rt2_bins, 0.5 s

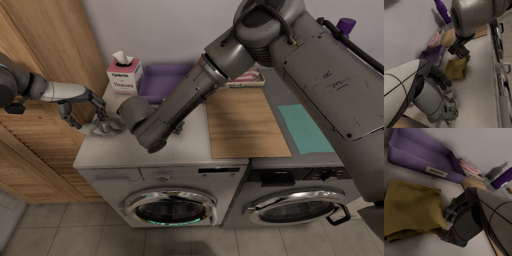R 574 88 16, 3 -2 -100, 82 -57 4, 24, tips 15 31 134, 25 72 135, 6 71 135, -11 70 131. L 521 315 138, 0 0 -100, -62 79 0, 49, tips 13 -19 134, 25 -83 136, 7 -83 135, -11 -84 131. Base. Head 0 49. Camera 133 3 551, 66 0 -75, 0 -100 0

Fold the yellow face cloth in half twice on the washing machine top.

0 125 130 127 128 128 147 255 130 142 123 127 119 125 128 122 126 128 125 128 128 128 128 128 128 128 135 128 128 128 128 128 128 128 128 128 128 128 128 128 128 128 128 128
